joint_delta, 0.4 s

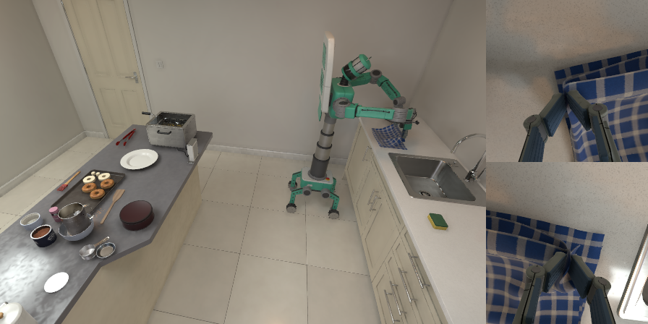R joints 99 22 70 86 -89 -70 63, 594 -130 86, 16 0 -99, 0 -100 0, 5. L joints 106 17 60 85 -83 -62 66, 595 106 86, 19 0 -98, 0 -100 0, 4. Torso joints 400. Base. Camera -382 -2172 1107, -15 80 -58, 98 19 1

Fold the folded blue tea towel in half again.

R572538495621338534634495 L589524481611337544655502 B500500500
